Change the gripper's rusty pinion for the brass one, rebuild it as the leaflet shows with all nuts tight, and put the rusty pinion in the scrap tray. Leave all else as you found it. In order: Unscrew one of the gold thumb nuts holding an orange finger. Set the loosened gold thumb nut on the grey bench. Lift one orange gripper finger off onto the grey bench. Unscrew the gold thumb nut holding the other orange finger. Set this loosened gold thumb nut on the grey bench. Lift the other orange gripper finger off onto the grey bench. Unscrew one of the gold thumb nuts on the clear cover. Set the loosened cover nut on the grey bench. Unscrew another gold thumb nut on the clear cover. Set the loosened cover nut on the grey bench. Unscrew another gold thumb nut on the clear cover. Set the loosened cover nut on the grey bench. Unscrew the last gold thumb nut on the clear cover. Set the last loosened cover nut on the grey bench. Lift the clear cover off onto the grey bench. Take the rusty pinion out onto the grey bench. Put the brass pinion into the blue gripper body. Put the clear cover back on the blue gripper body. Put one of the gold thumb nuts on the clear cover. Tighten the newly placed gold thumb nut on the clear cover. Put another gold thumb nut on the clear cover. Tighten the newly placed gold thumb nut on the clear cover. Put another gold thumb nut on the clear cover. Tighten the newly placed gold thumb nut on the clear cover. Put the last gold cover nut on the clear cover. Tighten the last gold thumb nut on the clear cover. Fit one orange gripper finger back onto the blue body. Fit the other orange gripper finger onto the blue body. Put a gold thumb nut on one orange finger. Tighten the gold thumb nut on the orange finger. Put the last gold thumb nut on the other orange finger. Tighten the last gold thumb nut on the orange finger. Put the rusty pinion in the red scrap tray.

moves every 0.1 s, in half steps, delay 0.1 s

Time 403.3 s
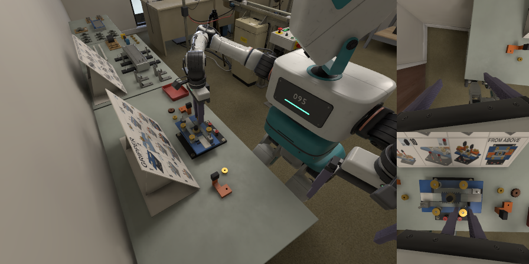C547 R494645401500600499443501582028e503586475 L575617287500600500430500571128e641577265

R500500502502384500500
R498500500502384500500e498502500
R500500500500382500500
R500500500500382500500
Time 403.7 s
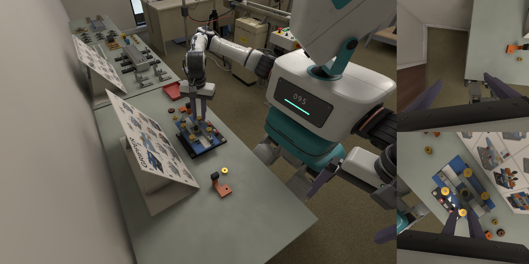C547 R494645401500600500400500507028e502588475 L575617287500600500430500571128e641577265

R500502500500384500500
R500500500500384502500e498506498
R500500500500384502500
R500500500500382500500
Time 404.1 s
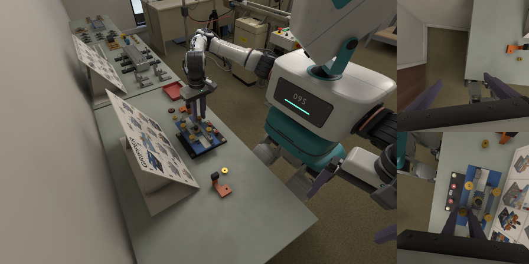C547 R494645401500600500432500427028e502590475 L575617287500600500430500571128e641577265

R500500500500382500500e498506498
R500500500500384500500
R500500500500384500500
R500500500500384500500e500502502
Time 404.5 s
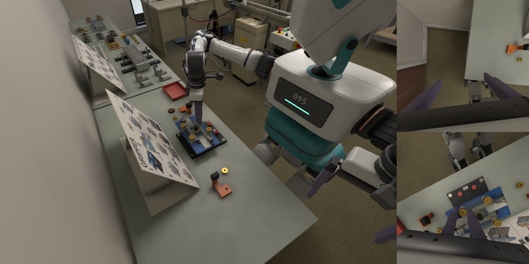C547 R494645401500600500513500401028e501592474 L575617287500600500430500571128e641577265

R500500500500382500500
R500500500500390500500
R500502500500432500500
hold
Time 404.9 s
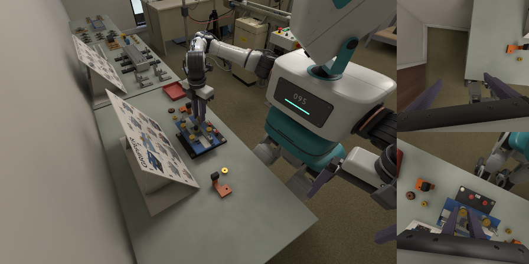C547 R494645401500600500581500442028e501593474 L575617287500600500430500571128e641577265

hold
R500500500500500500500
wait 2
R500498500500500500472
hold
